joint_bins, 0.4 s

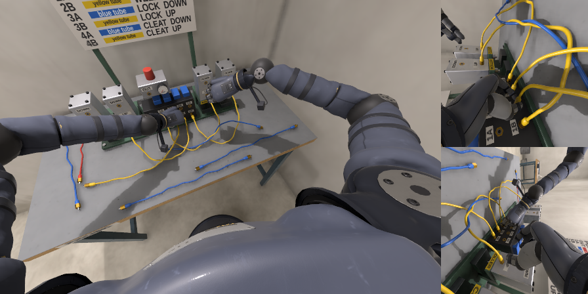R joints 64 54 -67 102 94 -41 -82, 592 -147 189, 69 16 -71, -23 97 -1, 13, tips 15 27 124, 15 66 125, 6 44 74, -10 40 66, -21 39 59. L joints 88 24 -124 87 13 -20 36, 642 38 56, 66 11 -74, -17 99 0, 0, tips 19 -36 124, 16 -57 124, 7 -45 63, -10 -43 56, -22 -42 51. Torso joints 755. Base. Camera 114 -22 602, 50 -16 -85, -30 -95 0

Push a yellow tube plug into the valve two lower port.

128 128 128 127 128 128 128 34 128 128 128 128 128 128 128 128 128 128 128 128 128 128 128 128 129 128 125 128 132 127 0 128 129 129 128 127 128 128 128 128 128 128 128 128 128 128 128 128 128 128
